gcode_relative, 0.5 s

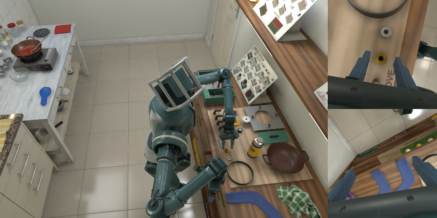R 271 -366 297, 0 0 -100, 0 100 0, 110. L 397 30 58, 10 -39 -91, -97 -25 0, 46. Base. Camera 139 -852 1390, -12 65 -75, 99 16 -1

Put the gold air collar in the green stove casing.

T2 G91 G1 X-0.1 Y1.5 Z-18.2 A0.0 B0.0 C0.5 S35.8
